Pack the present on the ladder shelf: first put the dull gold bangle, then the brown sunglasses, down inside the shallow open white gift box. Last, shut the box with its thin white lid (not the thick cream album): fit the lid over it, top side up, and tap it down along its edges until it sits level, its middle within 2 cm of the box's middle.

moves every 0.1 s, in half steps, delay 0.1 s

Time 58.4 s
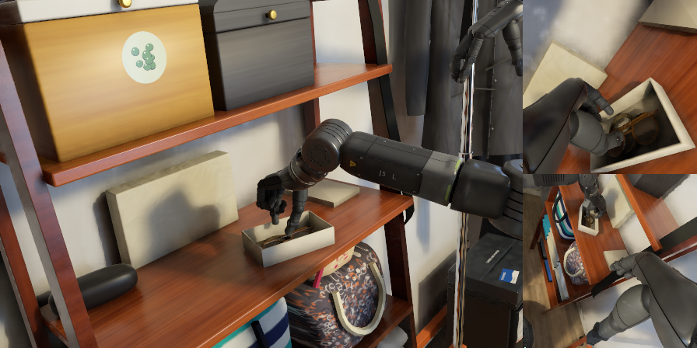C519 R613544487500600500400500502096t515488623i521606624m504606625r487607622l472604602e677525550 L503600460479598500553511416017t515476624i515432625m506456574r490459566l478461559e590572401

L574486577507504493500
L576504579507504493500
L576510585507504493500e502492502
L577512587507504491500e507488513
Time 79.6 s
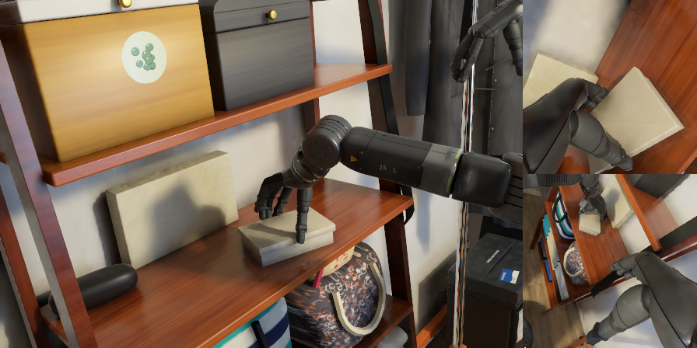C519 R614544487500600500400500502096t515488623i521606624m504606625r487607622l472604602e677525550 L505602459476597492543503410096t514511623i522396625m504397625r487402622l473403606e591571404

Lt500494502i500502501m500503501l500499500
Lt500501500i501500500m500499500
Li501499500r500499500
Lt500501499i500498499m500498499r500498500l500499499
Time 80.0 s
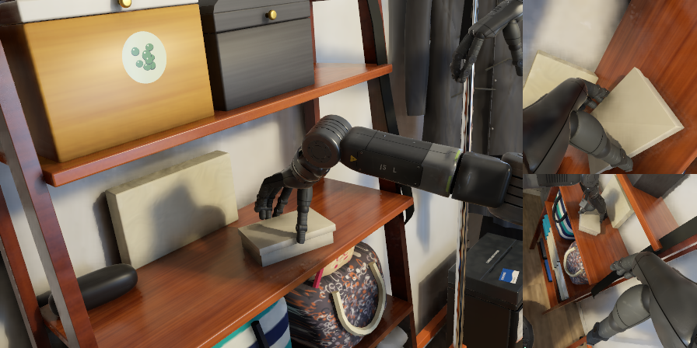C519 R614544487500600500400500502096t515488623i521606624m504606625r487607622l472604602e677525550 L505602459476597492542503410096t514512623i521396625m504397625r487402622l473403606e591571404

Lt500502499i500497499m500498500r500497500l500498499
Lt500503498i500496498m500496500r500496500l500497499
Lt500507496i500494496m500492497r500489498l500492496
Lt501504498i500493497r500487496l500490494
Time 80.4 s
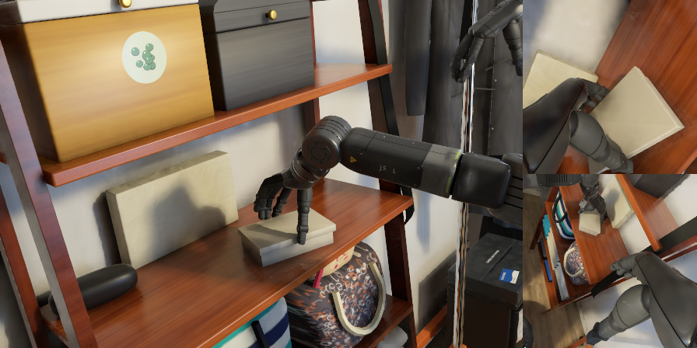C519 R614544487500600500400500502096t515488623i521606624m504606625r487607622l472604602e677525550 L504602459476597492543503410096t514515622i522392623m504394625r487399622l473400605e590571403

Li500492496
Ll499494496
hold
hold
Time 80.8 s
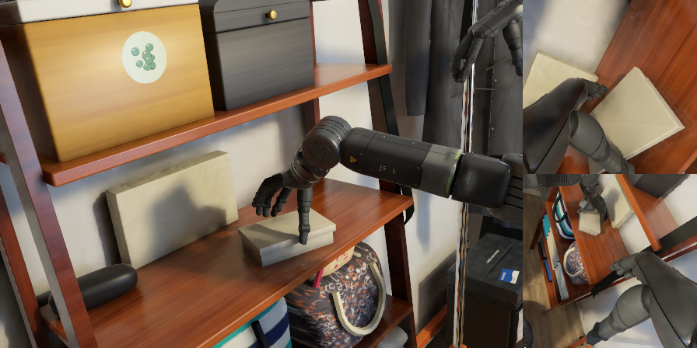C519 R614544487500600500400500502096t515488623i521606624m504606625r487607622l472604602e677525550 L504602459476597492543503410096t515519620i522388622m504387622r487387618l472391599e590571403

hold
hold
hold
hold
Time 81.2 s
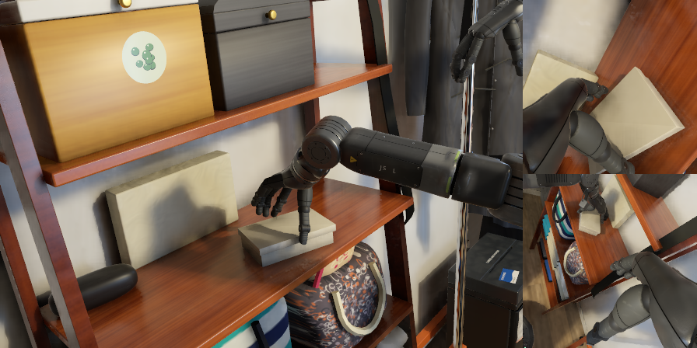C519 R614544487500600500400500502096t515488623i521606624m504606625r487607622l472604602e677525550 L504602459476597492543503410096t515519620i521389622m504387622r487386618l472389598e590571403

hold
hold
hold
hold
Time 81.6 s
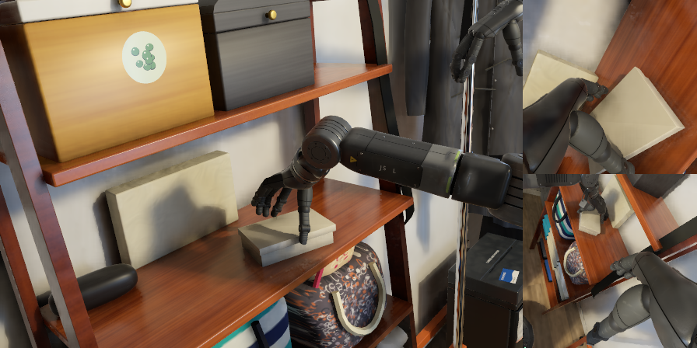C519 R614544487500600500400500502096t515488623i521606624m504606625r487607622l472604602e677525550 L504602459476597492543503410096t515519620i521389622m504387622r487386618l472389598e590571403

hold
hold
hold
hold
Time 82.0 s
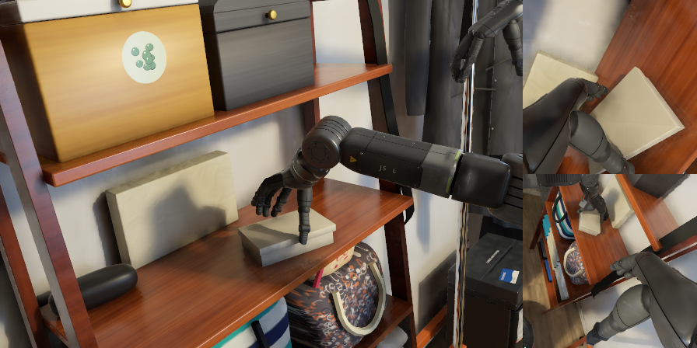C519 R614544487500600500400500502096t515488623i521606624m504606625r487607622l472604602e677525550 L504602459476597492543503410096t515519620i521389622m504387622r487386618l472389598e590571403

hold
hold
hold
hold
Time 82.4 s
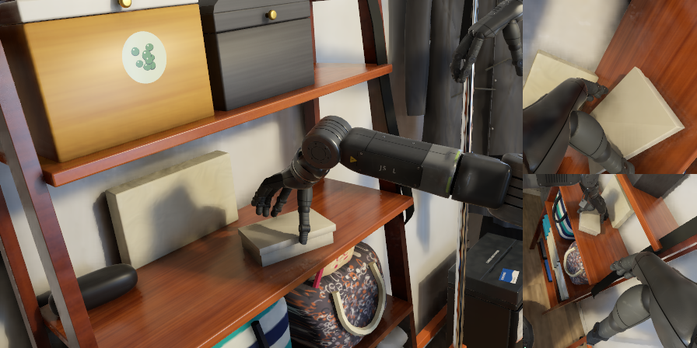C519 R614544487500600500400500502096t515488623i521606624m504606625r487607622l472604602e677525550 L504602459476597492543503410096t515519620i521389622m504387622r487386618l472389598e590571403

hold
hold
hold
hold
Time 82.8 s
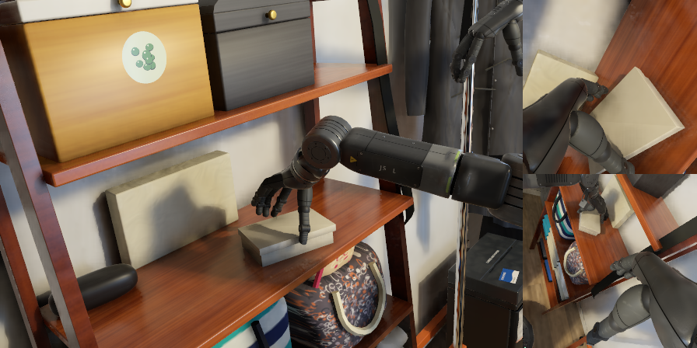C519 R614544487500600500400500502096t515488623i521606624m504606625r487607622l472604602e677525550 L504602459476597492543503410096t515519620i521389622m504387622r487386618l472389598e590571403

hold
hold
hold
hold
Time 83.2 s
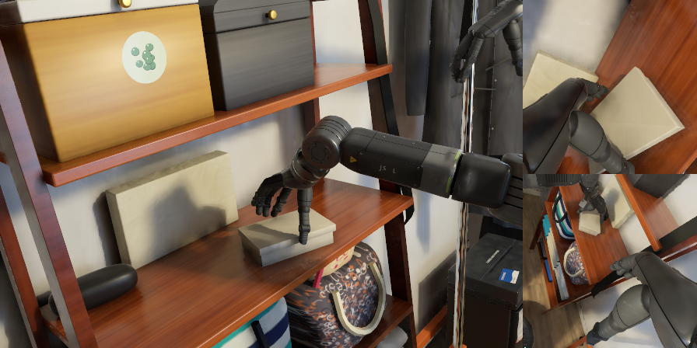C519 R614544487500600500400500502096t515488623i521606624m504606625r487607622l472604602e677525550 L504602459476597492543503410096t515519620i521389622m504387622r487386618l472389598e590571403

hold
hold
hold
hold
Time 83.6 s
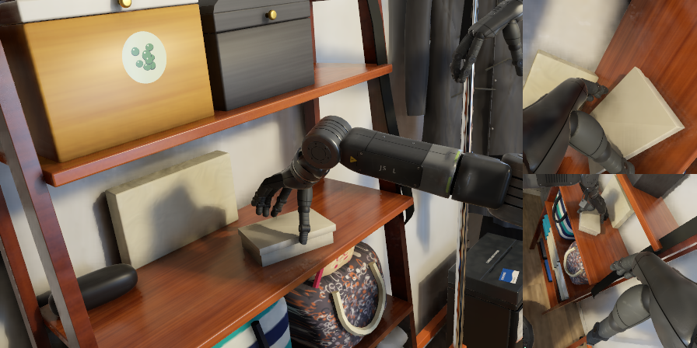C519 R614544487500600500400500502096t515488623i521606624m504606625r487607622l472604602e677525550 L504602459476597492543503410096t515519620i521389622m504387622r487386618l472389598e590571403

hold
hold
hold
hold
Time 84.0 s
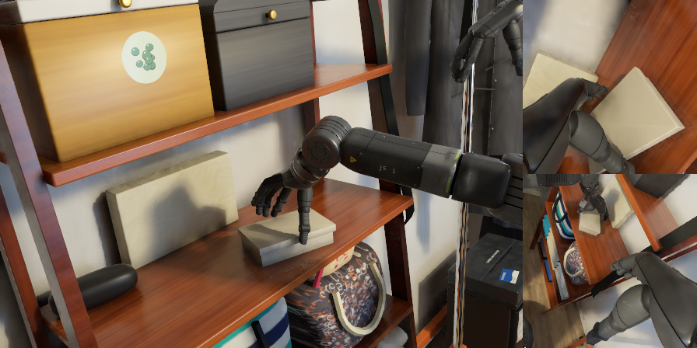C519 R614544487500600500400500502096t515488623i521606624m504606625r487607622l472604602e677525550 L504602459476597492543503410096t515519620i521389622m504387622r487386618l472389598e590571403

hold
hold
hold
hold
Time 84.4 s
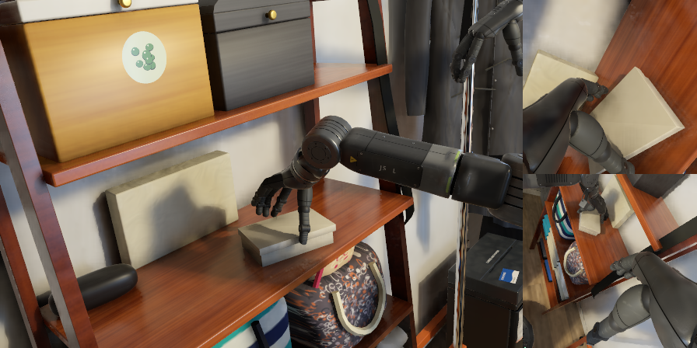C519 R614544487500600500400500502096t515488623i521606624m504606625r487607622l472604602e677525550 L504602459476597492543503410096t515519620i521389622m504387622r487386618l472389598e590571403

hold
hold
L502488496504500502500
L501470492510498503500
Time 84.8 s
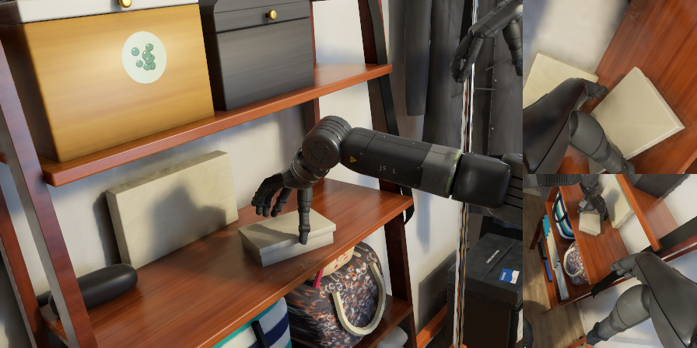C519 R614544487500600500400500502096t515488623i521606624m504606625r487607622l472604602e677525550 L504602459476597492542503410096t515519620i521389622m504387622r487386618l472389598e590571403

L501458490515496505500
L505460489516494504500
L505472491514496503500
L503484494
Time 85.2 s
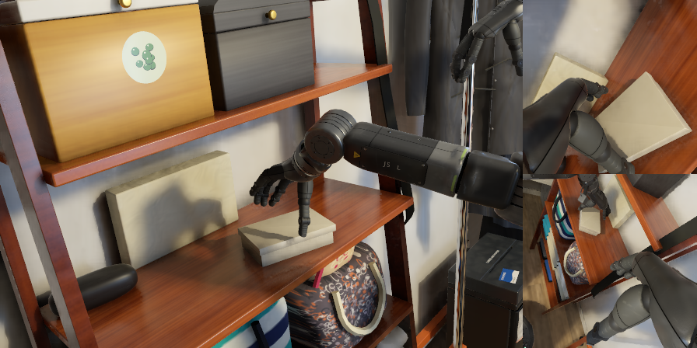C519 R614544487500600500400500502096t515488623i521606624m504606625r487607622l472604602e677525550 L504595457473596501545513412096t515519620i521389622m504387622r487386618l472389598e590568394

hold
hold
hold
L497486512510492503500t500496502i500508503m500504502r500504502l500508505
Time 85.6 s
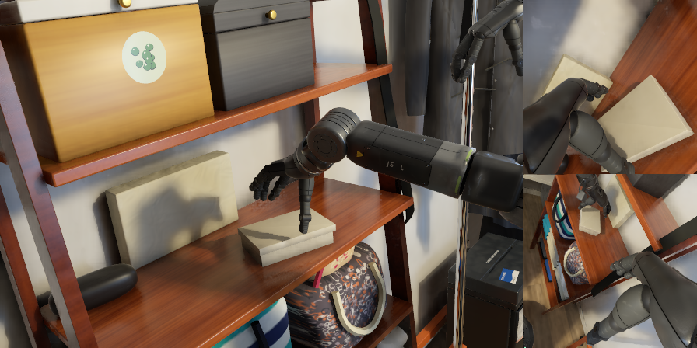C519 R614544487500600500400500502096t515488623i521606624m504606625r487607622l472604602e677525550 L505594457473596503545515412096t515519620i521389622m504387622r487386618l472389598e590568394

L492476527518484504500t500491504i500514503m500509503r500509504l501512507
L491474531522482504500t500488504i500515502m500512503r500512503l501512507
L489482527520482504500t500490503i500512500m500511502r500511502l500506503
L488492521518484504500t500492502i500511500m500510501r500511500l500503502
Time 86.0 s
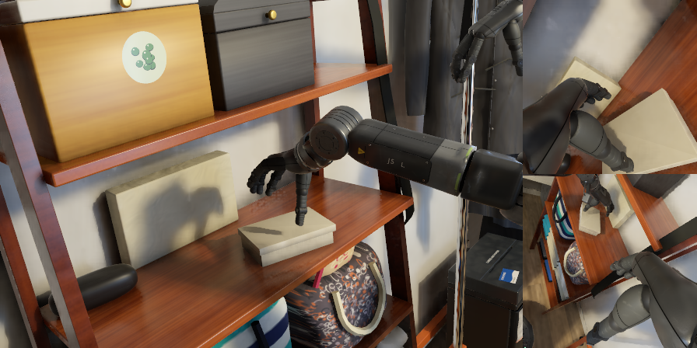C519 R614544487500600500400500502096t515488623i521606624m504606625r487607622l472604602e677525550 L503591462471595510552524418096t515511623i521403626m504395625r487395621l472400604e591568394

L490498519516486504500t500497500i500513500m500512500r500512500e504494496
L493502515515490505500t500498500i500512500m500512500r500512500e501494494
L495504511510492503500t500496500i500512500m500512500r500512500l500505502e500498498
L497510506508492503500t499490500i500512500m500512500r500512500l500509503e495506494
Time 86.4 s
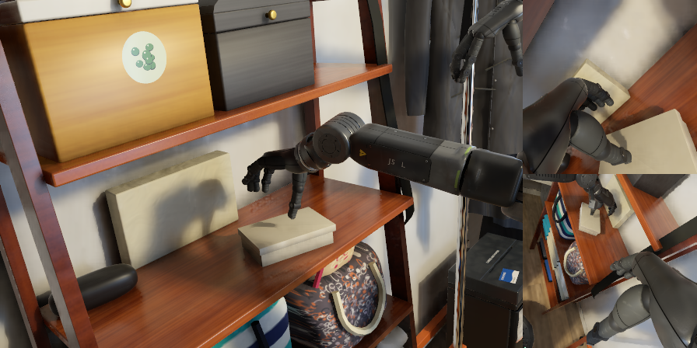C519 R614544487500600500400500502096t515488623i521606624m504606625r487607622l472604602e677525550 L500591467467592518559536428073t516504624i521420625m504412625r487411622l472403606e591567394

L499514506506492503500t499488500i500512500m500512500r500512500l500510503e497506492
L498524502504496502500t500489500i500512500m500512500r500512500l500509501e499508492
L500524500504498500500t500489500i500512500m500512500r500512500l500511500
L500520498t500489500i500505500m500512500r500512500l500511500
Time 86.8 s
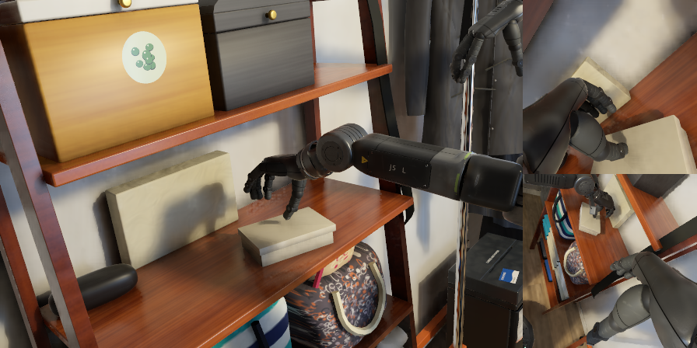C519 R614544487500600500400500502096t515488623i521606624m504606625r487607622l472604602e677525550 L500595469465591520561539431045t515491625i521435626m504427625r487427622l472416609e590569392

L502518498t500489500i500505500m500513500r500512500l500512500
L502514498t500489500m500506500r500505500l500513500
Lt501489500m500506500r500505500l500512500
Lt501489500
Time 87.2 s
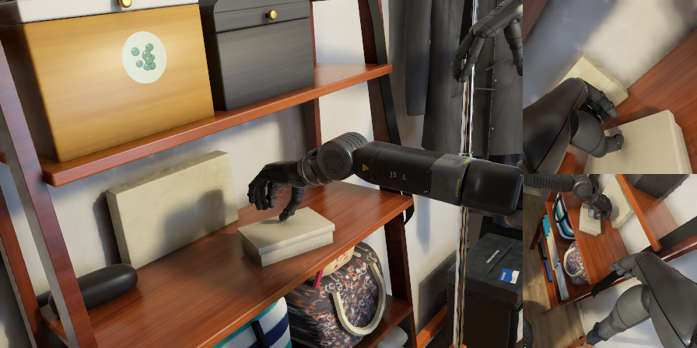C519 R614544487500600500400500502096t515488623i521606624m504606625r487607622l472604602e677525550 L500597468465591521562540432021t514477624i521441626m504439626r487438622l472432609e590569391

Lt501494500i500501499m500501499l500506500
Lt501493498i499505498m500503498
L500500500500500502500t502486495i499509497m501505498
Lt502481493i499511496m501506498
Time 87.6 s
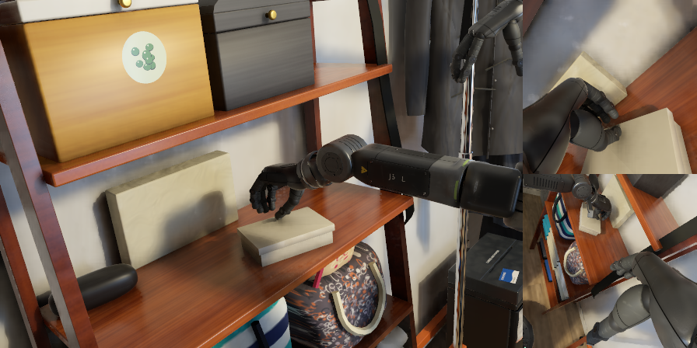C519 R614544487500600500400500502096t515488623i521606624m504606625r487607622l472604602e677525550 L500598469465591521562539432010t515467624i521443625m504442625r487441622l472439609e590570391

hold
Lt499508504i501494502m500496502
L502500498t500508503i501496501m499496502
L502504498t501499500i500501500m500498501
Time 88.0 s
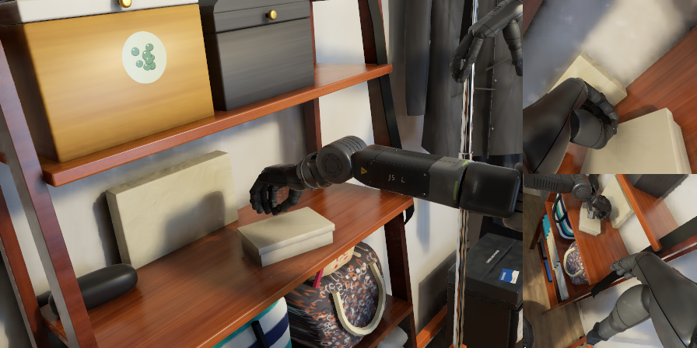C519 R614544487500600500400500502096t515488623i521606624m504606625r487607622l472604602e677525550 L499598469464591521562540432000t515460622i521446624m505445624r487441622l472439609e590570392

L502508498t500502501i500497501m500498500
L502508498i500497501
L502506498t499505502
Lt499506502
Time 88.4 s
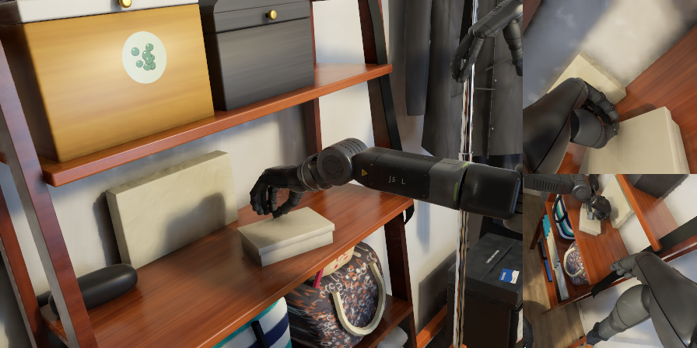C519 R614544487500600500400500502096t515488623i521606624m504606625r487607622l472604602e677525550 L499599469464591521561540432003t515460623i521443625m504442625r487441622l472439609e590570391

L500506498t500507502
L500498498500500500500t500508503
Lt500509503
Lt500509503
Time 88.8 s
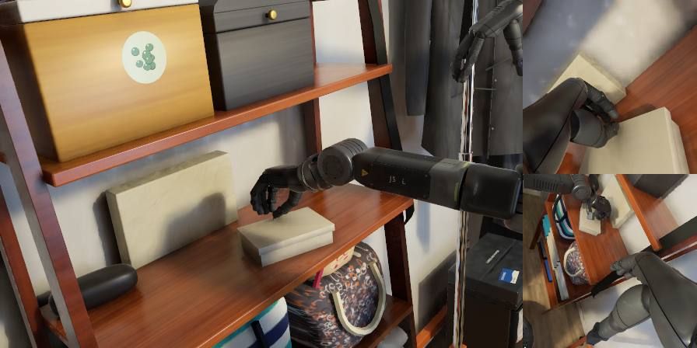C519 R614544487500600500400500502096t515488623i521606624m504606625r487607622l472604602e677525550 L499598469464591521561541432005t515462624i521442625m504442625r487441622l472439609e590570391

Lt500509502
L502504496
Lt500509502
Lt500509502
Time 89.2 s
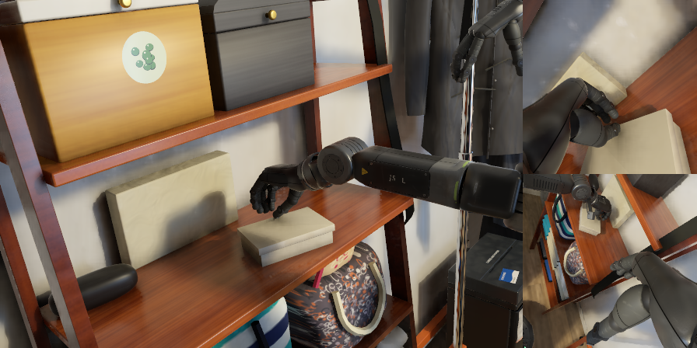C519 R614544487500600500400500502096t515488623i521606624m504606625r487607622l472604602e677525550 L499598469463591521561541432006t515463624i521442625m504442625r487441622l472439609e590570391

L502504496
L499498494500500498500
L497490488500498498500t500510502
L483484467502492498500
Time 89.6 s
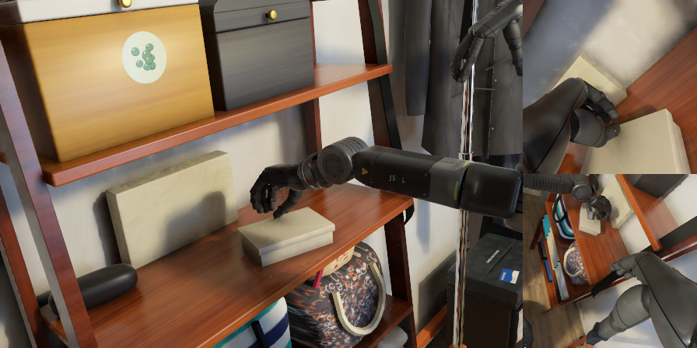C519 R614544487500600500400500502096t515488623i521606624m504606625r487607622l472604602e677525550 L499598469464591521562540432009t515465625i521442625m504442625r487441622l472439609e590570391

L464482443506484497500
L453490426508480499500t500498499
L453506426508480499500t500493498
L469518449506486499500
